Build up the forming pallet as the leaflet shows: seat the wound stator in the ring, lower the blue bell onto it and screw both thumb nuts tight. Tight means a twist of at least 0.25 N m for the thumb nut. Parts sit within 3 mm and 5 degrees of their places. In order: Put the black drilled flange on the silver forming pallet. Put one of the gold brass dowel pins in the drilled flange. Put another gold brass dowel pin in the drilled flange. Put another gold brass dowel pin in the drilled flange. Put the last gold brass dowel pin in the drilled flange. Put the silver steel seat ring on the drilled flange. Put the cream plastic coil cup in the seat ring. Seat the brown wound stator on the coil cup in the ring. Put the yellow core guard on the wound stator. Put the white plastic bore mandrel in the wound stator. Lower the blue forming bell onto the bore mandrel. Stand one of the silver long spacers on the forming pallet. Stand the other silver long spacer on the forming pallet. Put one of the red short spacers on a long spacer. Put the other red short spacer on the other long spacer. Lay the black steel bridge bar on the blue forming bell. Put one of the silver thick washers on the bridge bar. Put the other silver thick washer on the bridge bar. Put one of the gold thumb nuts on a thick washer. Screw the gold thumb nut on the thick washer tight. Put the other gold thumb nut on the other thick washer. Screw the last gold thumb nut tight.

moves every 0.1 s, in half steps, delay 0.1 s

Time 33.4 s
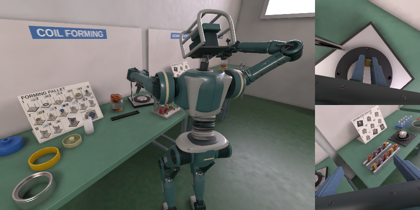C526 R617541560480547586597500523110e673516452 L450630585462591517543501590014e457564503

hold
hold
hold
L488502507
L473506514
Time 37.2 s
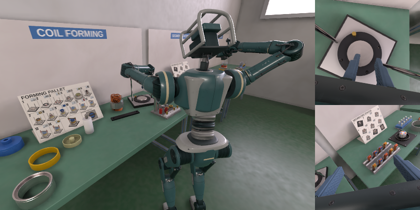C526 R617541560480547586597500523110e673515453 L471614580473588538580499560033e449555495

L570500476501538502500
L584500468503544500500
L600500456506556501500
L607500442506564501500
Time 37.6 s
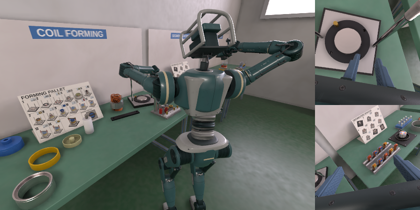C526 R617541560480547586597500523110e673516453 L487614574485587546594499533033e447554493

L610500430506568501500
L603500421506566501500e485496481
L594502415504564499500e484496479
L574500420504556499500e484500479
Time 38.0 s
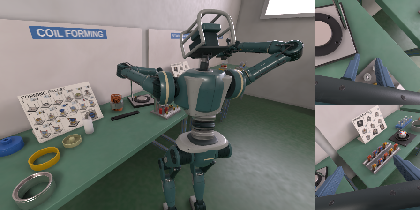C526 R617541560480547586597500523110e673516453 L509613558508585552599500485033e444554489

L554500433502546499500e487504483
L540502441502538499500e487504483
L536504442502534499500e487504483
L540512431503538498500e485508481
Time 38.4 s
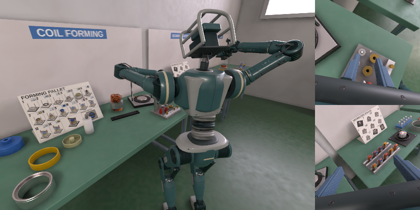C526 R617541560480547586597500523110e673515452 L521613544526584548589500454033e441554485

L550524414503548498500e488516484
L550544414503548498500e491526492
L540562431502538499500
L524566456500524500500
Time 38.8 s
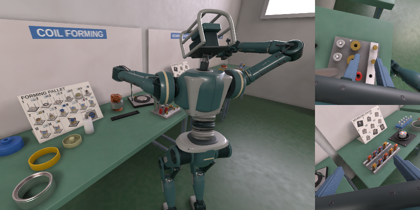C526 R617541560480547586597500523110e673515452 L530620527541582540570500428033e438557482

L511554479500512500500
L504534492
hold
hold
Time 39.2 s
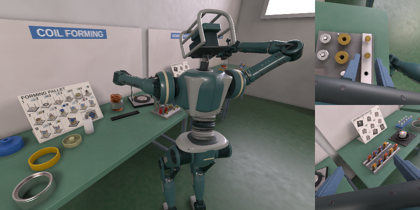C526 R617541560480547586597500523110e673515452 L533630523544582536563500423033e439565483

hold
L513510510
L523524517
L525540516
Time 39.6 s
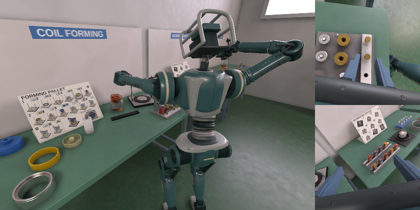C526 R617541560480547586597500523110e673515452 L535631524544582536563500423033e439566484

L517546512e517528522
L509540505e510522513
L502528503
L500514500
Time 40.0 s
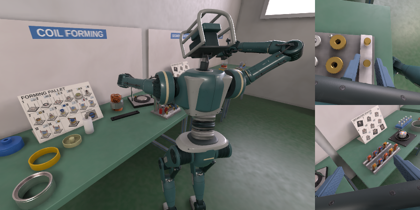C526 R617541560480547586597500523110e673515452 L538639526544582536563500423033e444571490

L499504498
hold
L500500500500500500467
hold
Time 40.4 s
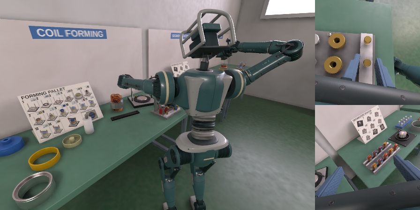C526 R617541560480547586597500523110e673515452 L538641526544582536563500423033e444573490

L500500500
hold
hold
hold
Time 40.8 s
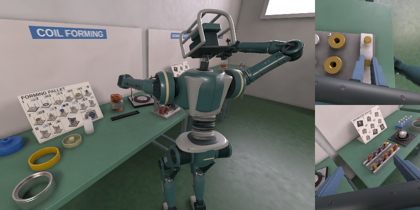C526 R617541560480547586597500523110e673515452 L538641526544582536563500423014e444573490

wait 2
L500486500
L500470500
L500460500
L498454501
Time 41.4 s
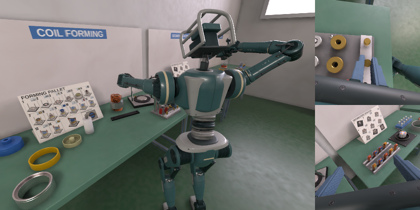C526 R617541560480547586597500523110e673515452 L538637526544582536564500423014e443571489

Re499500498 L496444505e496456495
L491432515500498500500e493448491
L478424537500492500500e491444485
L462424559499488498500e487448477
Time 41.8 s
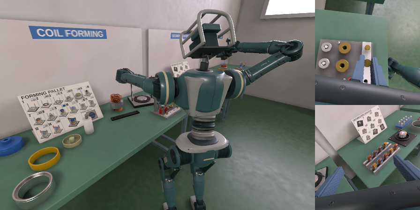C526 R617541560480547586597500523110e672516452 L536624528544582537564500424014e442563488

L452444572499484498500e490466480
L451470574500484500500e493486488
L458488563501486502500e496496495
L465496550502490499500e502498499
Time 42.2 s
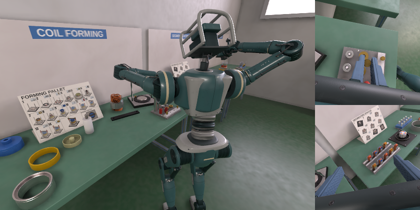C526 R617541560480547586597500523110e672515452 L526614543540582541572500431014e440555484

L459500555502488499500
L444500568500484500500
L426500580500480500500
L411500584501476502500
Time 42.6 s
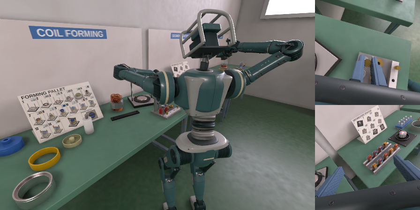C526 R617541560480547586597500523110e672515452 L516614556536582545579499438014e440555484

L403500577501476502500
L406498565500478500500
L421498548500482500500e498502497
L437500536500486500500e499500498
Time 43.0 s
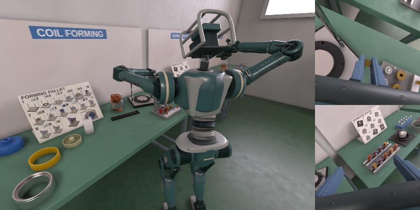C526 R617541560480547586597500523110e672515452 L497614571528582550588499452014e439558483

L443500531501488502500e499502498
L438500530500488500500e498504497
L424500539500484500500e500504500
L414500549500482500500e506508511
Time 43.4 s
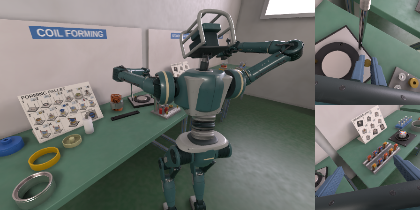C526 R617541560480547586597500523110e672515452 L484614578523582552592499460014e439558483

L425500550501484502500e511506517
L446502544503486500500
L467516536501490502500
L480532530500494500500
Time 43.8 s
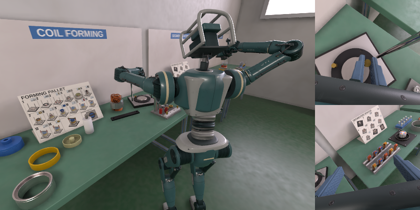C526 R617541560480547586597500523110e672515452 L469615588517582555596500471014e440559485

L489556521500496500500
L494574512500496500500
L496568505
L500546503
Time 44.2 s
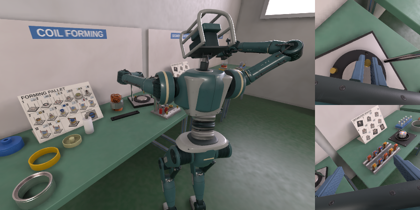C526 R617541560480547586597500523110e672515452 L467627592515582555597500474014e443565490

L500522500
hold
hold
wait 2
L505502516
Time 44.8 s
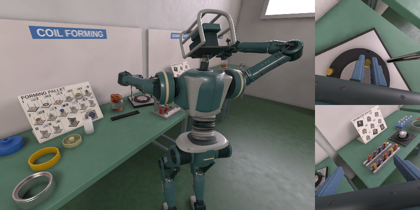C526 R617541560480547586597500523110e672515452 L467632592515582555597500474014e444568491

L509506531
L514512537
L511516534
L507516522
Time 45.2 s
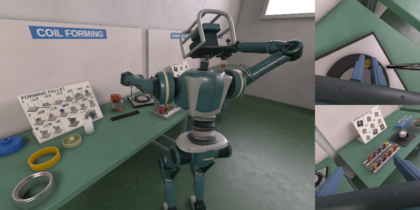C526 R617541560480547586597500523110e672515452 L469633597515582555597500474014e448570495

L502514509
L498512501
L500512500
hold
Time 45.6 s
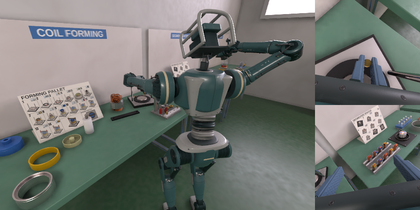C526 R617541560480547586597500523110e672515452 L470636600515582555597500474014e451572498

hold
L502500499
hold
L500502500
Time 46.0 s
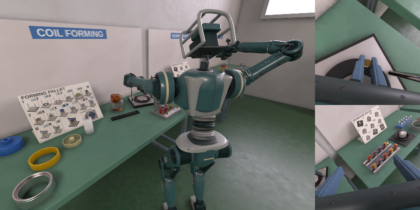C526 R617541560480547586597500523110e672515452 L470637600515582555597500474014e452573498

L500510500
L500518500
L500520500
L500516500
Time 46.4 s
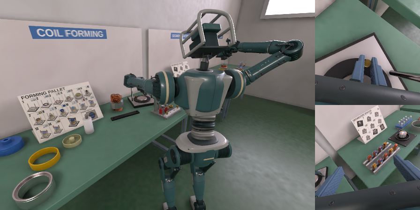C526 R617541560480547586597500523110e672515452 L470639600515582555597500474014e452574498

hold
hold
hold
L500504500500500500510
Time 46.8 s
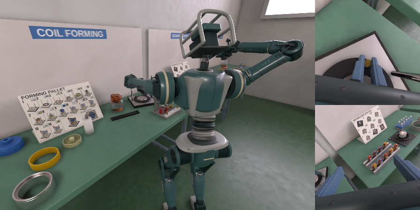C526 R617541560480547586597500523110e672515452 L470641600515582555597500474014e452575498

hold
hold
hold
L500492500
L500476500
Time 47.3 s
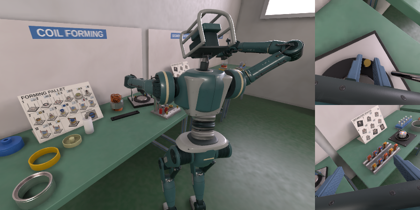C526 R617541560480547586597500523110e672515452 L470641600515582555597500474024e452575498

L500462500
L500458500
L501448502
L502430499
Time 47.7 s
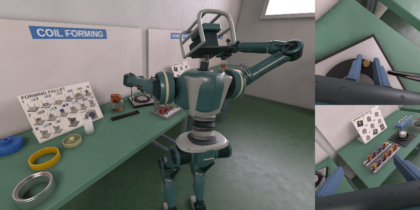C526 R617541560480547586597500523110e672515452 L470635600515582555597500474024e451572498

L502408496500502500500e490450490
L504392492
L506398488499504498509
L509420483499506498500
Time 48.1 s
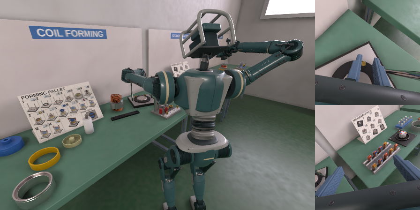C526 R617541560480547586597500523110e672515452 L470617599515582555596500473024e449562496

L513450475500510500500
L519478465500514500500
L527496446500520500500
L538500422500528500500
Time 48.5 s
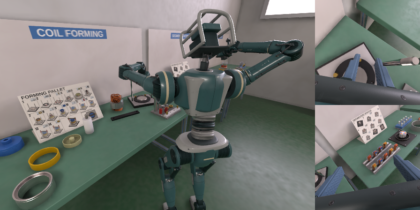C526 R617541560480547586597500523110e672515452 L473605594519582554594500467033e445557491

L548498402500534500500
L557500390500538500500e459498433
L559502384500540500500e463498433
L558502382499542498500
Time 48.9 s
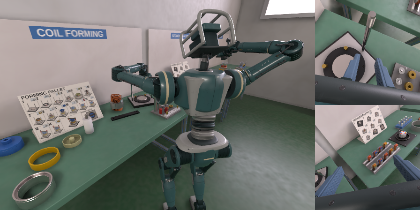C526 R617541560480547586597500523110e672515452 L483605575531582549584500446033e437557479

L558502382499544498500
L560502381499544498500
L560502381498544501500
L558502379498544501500
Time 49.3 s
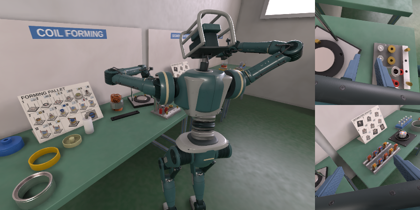C526 R617541560480547586597500523110e672516452 L495605550544582537564500423033e430559466

L558510379499542498500e489502456
L558520382499542498500
L553538388499540498500
L546562399498536501500
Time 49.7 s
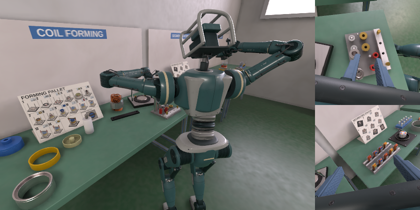C526 R617541560480547586597500523110e672515452 L507606525553582522538501408033e428560456

L537578421498528501500
L525586448499518498500
L514578472499510498500
L505558486
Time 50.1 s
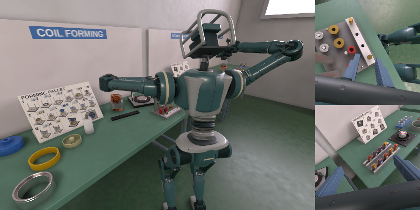C526 R617541560480547586597500523110e672515452 L515621508557582511518500402033e427566454

L502534496
L499516498
L500504500
hold
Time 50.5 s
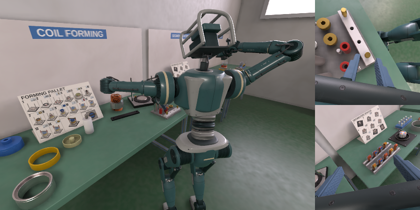C526 R617541560480547586597500523110e672515452 L516630506557582509516500401033e427569455

hold
hold
L514510502
L530522502e509504538
Re504502502 L532538503e511508544
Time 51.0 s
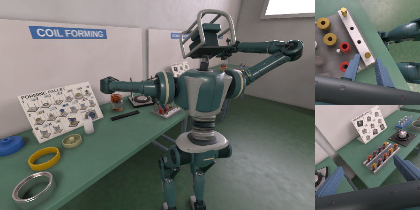C526 R617541560480547586597500523110e672515452 L517630506557582510517500401033e427569456

L522546503
L511540501
L503528500
hold
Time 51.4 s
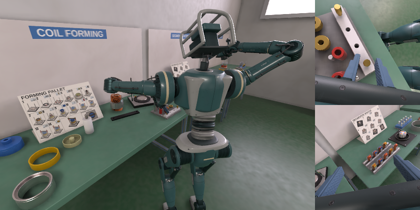C526 R617541560480547586597500523110e673516453 L522639506557582509517500401033e430572463

L499506498
L500500500
L500500500500500500467
hold
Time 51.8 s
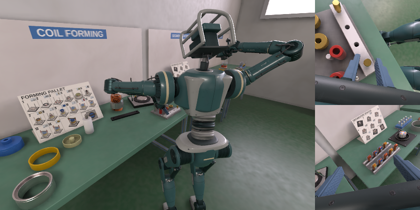C526 R617541560480547586597500523110e673516453 L522641506557582509517500401033e430572463

hold
hold
hold
hold
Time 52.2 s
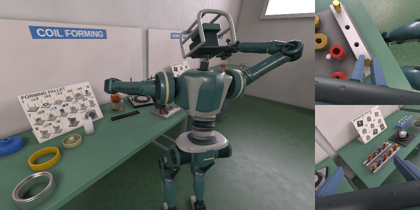C526 R617541560480547586597500523110e673516453 L522641506557582509517500401015e430572464

hold
hold
L500484500
L500468500
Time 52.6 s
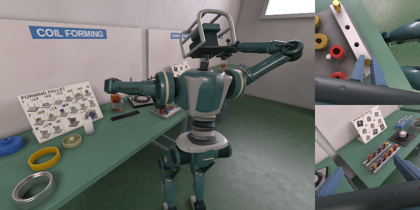C526 R617541560480547586597500523110e673516453 L522640506557582509517500401015e430572464

L497460500
L490460500500498500500
L461466502500490500500
L431476503500482500500
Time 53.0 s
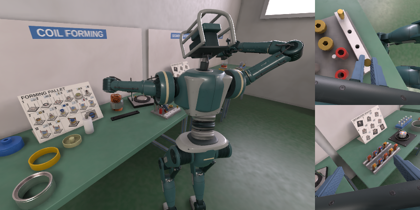C526 R617541560480547586597500523110e673516453 L520632506557582510518500402015e429570461

L406486502500474500500
L398494503500472500500
L411500503500476500500
L430502504500482500500
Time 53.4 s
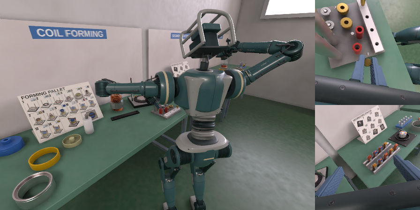C526 R617541560480547586597500523110e673516453 L501630507554582521536500407015e426568440

L429502509498480501500
L416502519498474501500
L401504541500466500500
L393504565500460500500
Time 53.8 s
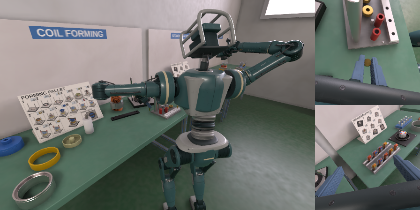C526 R617541560480547586597500523110e673516453 L484630510550582529551499414015e427567429

L400504587500458500500
L415502606501458502500
Re498500501 L430502619501458502500e494498580
L444502624501460502500e498494592
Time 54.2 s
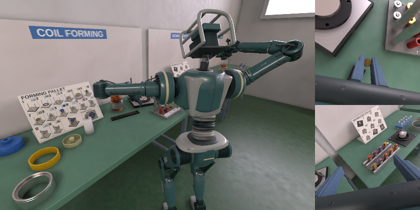C526 R617541560480547586597500523110e673516453 L464631529539582542574499433015e426567433

L453500619501464502500
L465502605500470500500
L476502580501478502500
L485500552501484502500
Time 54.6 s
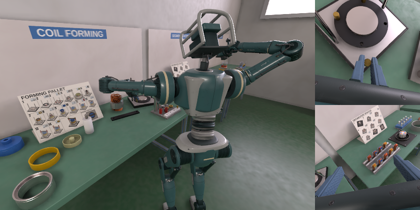C526 R617541560480547586597500523110e673516453 L455632553528582550588499453015e427567452

L494500525
L499500508
hold
hold
L509502515
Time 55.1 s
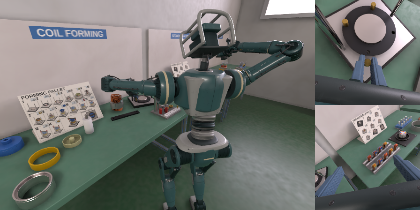C526 R617541560480547586597500523110e673516453 L453632558524582552590500457015e428567458

L518506529
L521512534
L519516531
L510516520
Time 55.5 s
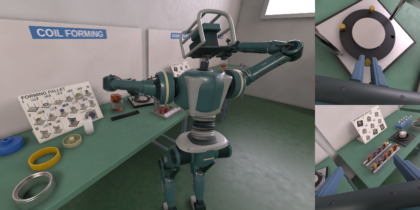C526 R617541560480547586597500523110e673516453 L456633562525582551590500457015e429568463

L503516508
L500514500
L500512500
L500508500
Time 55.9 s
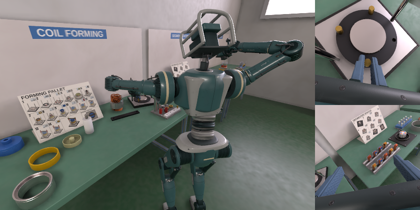C526 R617541560480547586597500523110e673516453 L458637565524582552590500457015e430569466

hold
hold
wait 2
L500508500
L500518500
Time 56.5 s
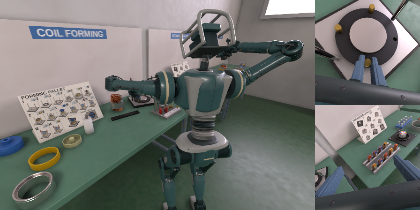C526 R617541560480547586597500523110e673516453 L458638565524582552590500457015e430569466

L500522500
L500518500
L500510500
hold
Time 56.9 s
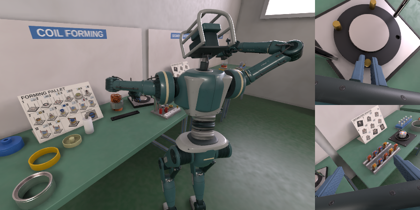C526 R617541560480547586597500523110e673516453 L457641565524582552590500457015e431571467

hold
L502506499500500500510
hold
hold
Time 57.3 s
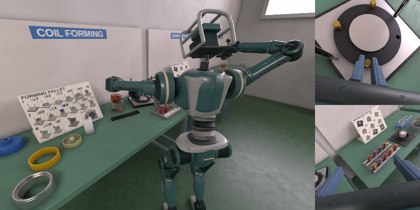C526 R617541560480547586597500523110e673516453 L458641565524582552590500457019e431571467

hold
L502502499
L500488500e499488498
L500472500
L501458502
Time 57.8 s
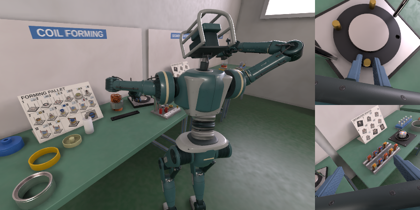C526 R617541560480547586597500523110e673516453 L458641565525582552590500457025e431570467

L503452500
L510436500
L524420499499498498500
L555416496499496498500
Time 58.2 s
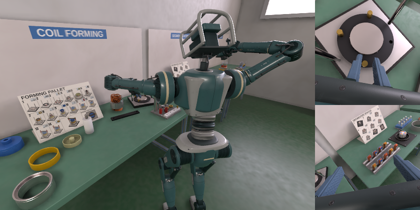C526 R617541560480547586597500523110e673516453 L458630565524582552590500457025e430566465

L582426495500494500509
L592450495500494500500e510468523
L589474494500494500500
L574490494500494500500
